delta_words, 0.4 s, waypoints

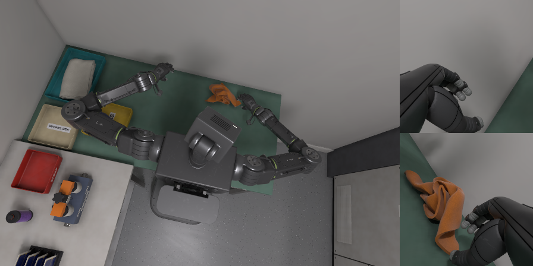R 366 1171 564, -21 91 37, -45 -42 79, 35, tips 13 15 104, 18 63 105, 3 63 105, -11 64 103, -23 65 92. L -46 1027 632, 25 91 34, -55 42 -72, 35, tips 13 -16 105, 18 -63 105, 4 -63 106, -11 -63 102, -23 -66 92. Base. Camera 1213, 10 95 30, 99 -11 0

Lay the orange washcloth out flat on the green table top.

R right 12 up 23 near 12 tipnear 1 cw 2 tipleft 2 close 1t500500500i500499500m501500500r500501500l500500500 L right 141 down 56 near 31 tipnear 11 ccw 8 tipleft 7 open 1t500500500i500500500m500500500r500500500l500500500 B500500500
